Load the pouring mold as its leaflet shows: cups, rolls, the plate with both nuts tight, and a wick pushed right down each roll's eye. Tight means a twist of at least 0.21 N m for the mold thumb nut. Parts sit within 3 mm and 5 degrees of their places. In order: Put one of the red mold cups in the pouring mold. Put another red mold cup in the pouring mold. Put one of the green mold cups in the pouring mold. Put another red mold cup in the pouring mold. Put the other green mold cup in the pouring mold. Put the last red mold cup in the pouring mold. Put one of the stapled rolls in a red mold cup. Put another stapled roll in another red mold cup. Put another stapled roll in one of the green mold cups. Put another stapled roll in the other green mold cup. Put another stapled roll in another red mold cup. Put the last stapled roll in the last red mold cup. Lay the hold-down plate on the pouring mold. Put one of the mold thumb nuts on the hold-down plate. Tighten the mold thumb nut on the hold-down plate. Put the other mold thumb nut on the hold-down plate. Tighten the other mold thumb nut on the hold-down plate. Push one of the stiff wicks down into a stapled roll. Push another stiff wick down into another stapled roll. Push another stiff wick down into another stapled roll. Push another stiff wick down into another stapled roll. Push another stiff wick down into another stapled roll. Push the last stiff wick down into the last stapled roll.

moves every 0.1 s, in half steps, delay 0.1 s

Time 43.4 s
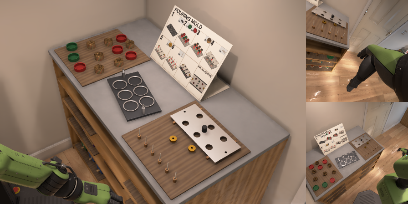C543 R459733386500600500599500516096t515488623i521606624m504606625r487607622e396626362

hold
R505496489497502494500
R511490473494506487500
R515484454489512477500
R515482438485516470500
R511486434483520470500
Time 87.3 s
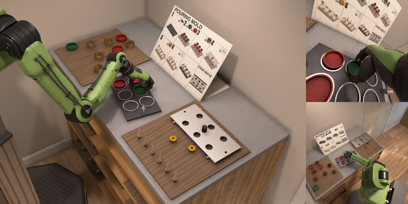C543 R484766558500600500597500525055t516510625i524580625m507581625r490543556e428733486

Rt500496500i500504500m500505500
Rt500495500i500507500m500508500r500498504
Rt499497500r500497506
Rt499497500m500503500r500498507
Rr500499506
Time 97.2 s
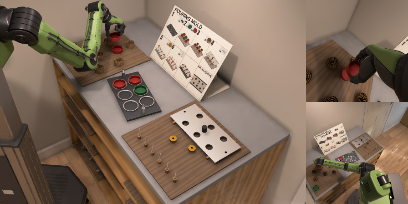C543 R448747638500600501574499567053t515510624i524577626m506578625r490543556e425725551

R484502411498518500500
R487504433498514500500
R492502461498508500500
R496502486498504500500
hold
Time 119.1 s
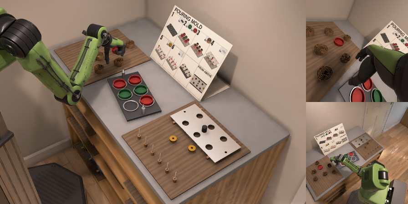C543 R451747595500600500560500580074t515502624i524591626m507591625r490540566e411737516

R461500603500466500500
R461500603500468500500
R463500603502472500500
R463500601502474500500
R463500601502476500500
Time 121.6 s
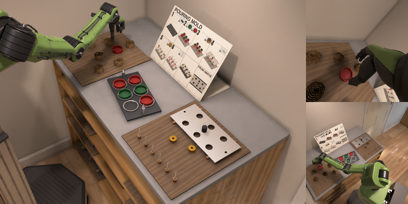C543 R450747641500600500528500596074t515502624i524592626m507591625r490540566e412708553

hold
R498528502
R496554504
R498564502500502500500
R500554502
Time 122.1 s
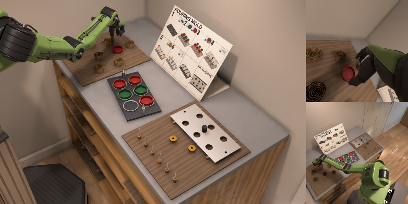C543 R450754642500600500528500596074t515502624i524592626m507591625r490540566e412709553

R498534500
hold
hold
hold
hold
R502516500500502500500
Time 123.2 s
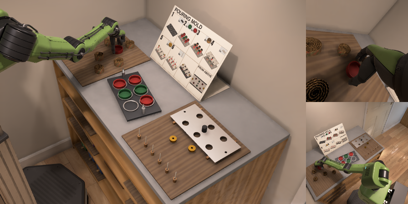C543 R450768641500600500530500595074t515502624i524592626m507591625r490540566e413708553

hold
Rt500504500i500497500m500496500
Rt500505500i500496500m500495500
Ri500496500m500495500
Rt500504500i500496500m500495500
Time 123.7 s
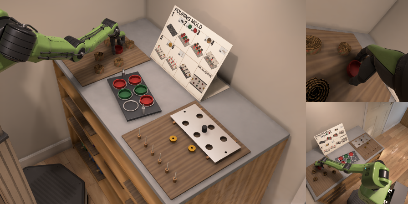C543 R450768641500600500530500595068t515505624i524589626m506588625r490540566e413708553

Rt500504500i500496500m500495500
Rt500504500i500496500m500495500
Rt500504500i500495500m500495500
Rt500504500i500495500m500495500
Rt500499500i500495500m500500499
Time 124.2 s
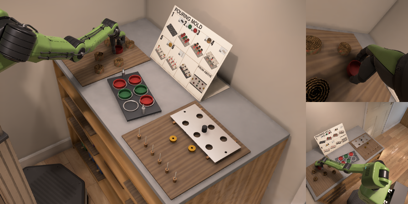C543 R450768641500600500530500595057t515510624i524583626m506582625r490540566e413708553

Ri500495500m500501500
Rt500505500i499499500m500497500
Rt500513499i499497499m500494499r500500497
Rt501520498i499494499m500491498
R500494500i499492499r500500497
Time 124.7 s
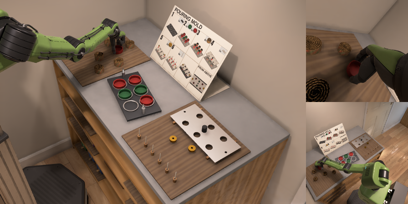C543 R450768641500600500530500595055t515510625i524580626m506580626r490540566e413708553

R500468500t501519498i499491499m500490498r500500497
R500438500500498500500
R501416494r500500497
R504412479r500501497
R510434449500504500500
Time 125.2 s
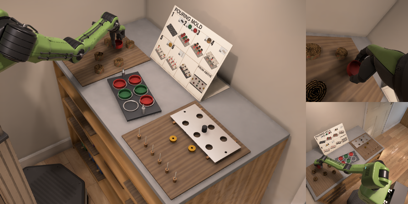C543 R450757641500600500529500596053t515512624i524580625m506580625r490540561e412710552

R517464418498510500500r500501497
R521488399498516500500
R524496393498520500500
R524502391498522500500r500501499
R526502390498526500500
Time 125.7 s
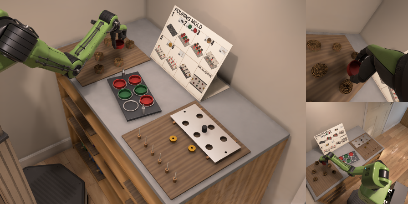C543 R454747620500600501539499592053t515512624i524580625m506580625r490542557e409723540

R526502390498528500500
R526502388498530500500
R526502388498532500500
R526502390498534500500
R526502390498538500500
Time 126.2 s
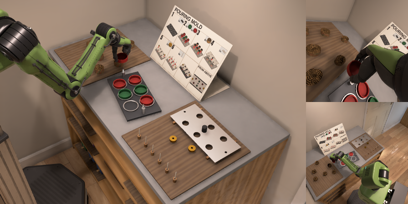C543 R461747591500600501561500579053t515512624i524580625m506580625r490543556e410734519

R526502390498540500500
R526502390498542500500
R526502390498544500500
R526500390500546500500
R526500390500548500500
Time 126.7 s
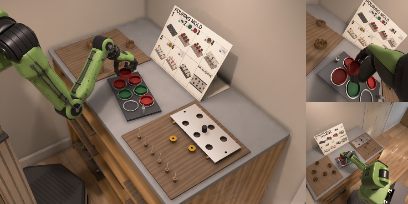C543 R467747563499600500585500552053t515512624i524579625m506580625r490543556e416738495

R525500397498550500500
R522500405498550500500
R519500419498546500500
R515498436498538500500
R510498463498522500500
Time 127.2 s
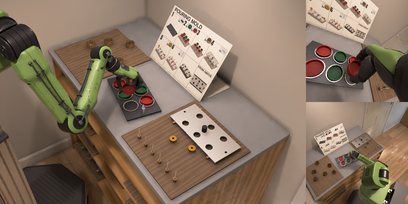C543 R473747537500600501599500510053t515512624i524579625m506580625r490543556e424733472

hold
R500500498500502500500
R500500500500500500500
hold
hold
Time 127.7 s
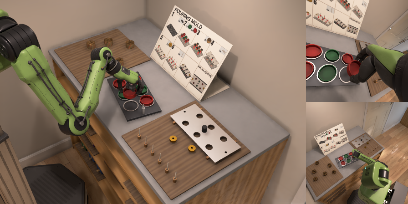C543 R474747532500600500600500500053t515512624i524579625m506580625r490543556e426731468

hold
hold
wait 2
R500524502500494500500
R500550504500486500500
R498564502500482500500
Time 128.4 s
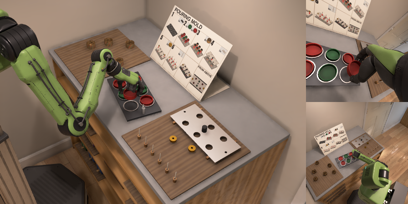C543 R474751532500600500600500503053t515512624i524579625m506580625r490543556e425731468

R498562502500482500500
R498552500500486500500
R498538500502490500500
R500530500502492500500
R500524500500494500500t501514499i500494500m499492499
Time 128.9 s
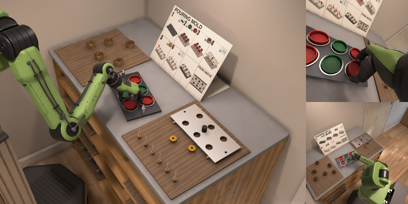C543 R474764533500600500599500516053t515512624i524579625m506580625r490543556e419732462

Rt500505500i500498500m500497500
Rt500499500i500501500m500501500
Rt500498500i500502500m501502500
Rt500497500i500504500m500504500
Rt500496500i500504500m500505500
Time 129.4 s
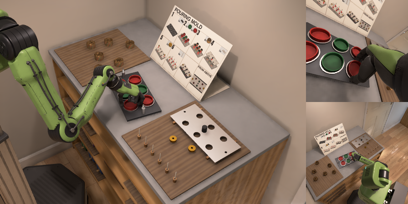C543 R474766532500600500598500518057t515509625i524581625m506581625r490543556e418732462

Rt500495500i500506500m500508501r500499504
R498502502t500497500i500505500m500506500r500499505
Rt500499500m500503500r500499505
Ri500503500r500499505
Ri500503500r500499505
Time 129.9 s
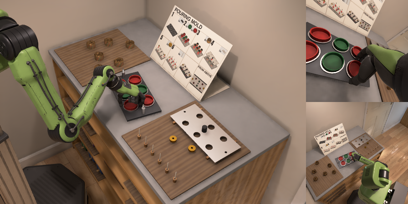C543 R474767533500600500598500518068t515505625i524586626m506589625r490541561e418733462

Ri500503500
Ri500504500
hold
Ri501505500
R502496500i501505499
R502472500500506500500
R502444502500514500500
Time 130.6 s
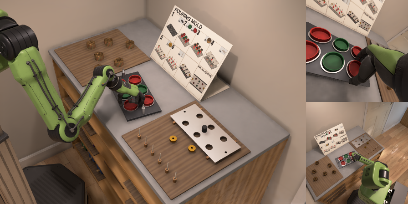C543 R473766532500600500598500518068t515505625i524587626m506589625r490540566e418733462

R499424508500516500500i500501500
R496420519t500503500i500496501m500497500
R489438544500488500500t500504500i499495501
R483464568500468500500t500502500m500498500
R479486585500456500500t500505500i500497500m500497500
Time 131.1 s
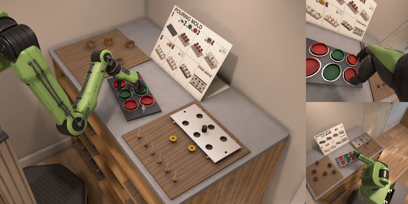C543 R473749537500600500599500513065t515507625i524588626m506587625r490540566e423733471

R478496593500454500500t500499500i500499500m499500500
R475500597500454500500t500499500m500501500
R475500599500456500500m500501500
R475500601500458500500
R473500602500460500500
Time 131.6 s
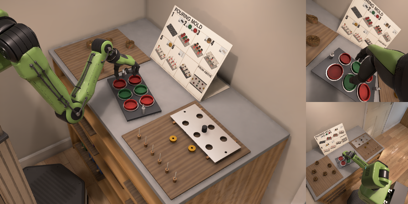C543 R467747561500600500586500552063t515508625i524586626m506586625r490540566e416738494

R473500602502462500500
R473500600502464500500
R473500600500466500500
R475500601500468500500
R475498601502470500500
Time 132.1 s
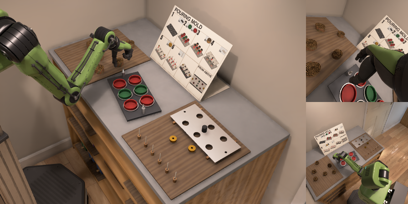C543 R460748588500600499563501578064t515507625i523586626m506586625r490540566e410735517

R475500597502472500500
R477500581502478500500
R483500560502484500500
R491498531502492500500
R497500510
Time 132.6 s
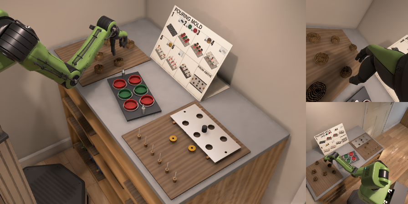C543 R455747611500600500543500590064t515507625i523586626m506586625r490540566e408728534

hold
R498500500500500500500
R498504500
R500526500
R500550502
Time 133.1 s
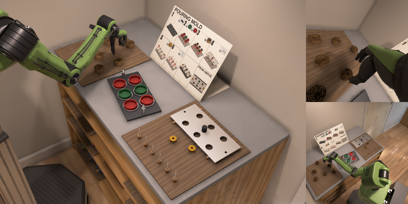C543 R454748613500600500542500591064t515507625i523586626m506586625r490540566e408727535

R500558502500502500500
R500552500
R500532500
hold
hold
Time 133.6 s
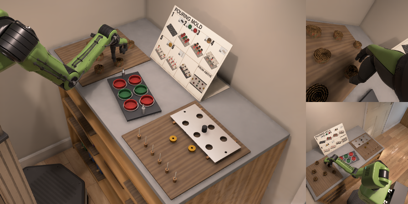C543 R454760613500600500543500590064t515507625i523586626m506586625r490540566e406729532

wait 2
R500524498500502500500
R500544498t500503500i500497500m500496500
R500536498t500504500i500496500m500495500
Rt500504500m500495500
Rt500504500i500496500m500495500
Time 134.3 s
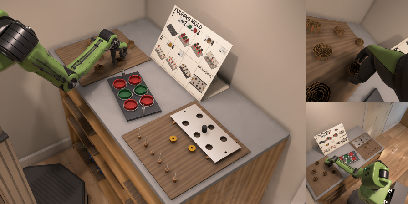C543 R454766612500600500544500590059t515509625i523583626m506583625r490540566e406730530

Rt500504500i500496500m500495500
Rt500504500i500495500m500495500
Rt500504500i500495500m500495500
Rt500504500i500494500m500495500
Rt500499500i500494500m500499500
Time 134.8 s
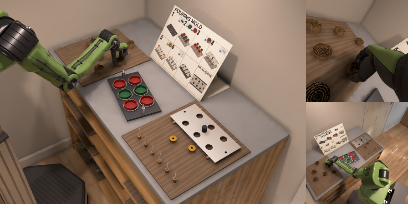C543 R454766612500600500544500590047t515515625i523577626m506576625r490540566e406730530

Ri500494500
Rt500505499i500498499m500498499
Rt501514499i500497499m500494499r500500498
Rt501520497i499494498m500492498r500500497
R500494500t501519497i499492499m500492498
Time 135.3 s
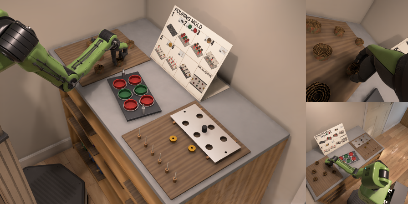C543 R454766612500600500544500590044t515515624i524573625m506574625r490540565e406730530

R500470500i499490498m500490497r500500497
R502442498t501518497r500500497
R505420491500502500500
R513418476500506500500r500501497
R531442450500516500500
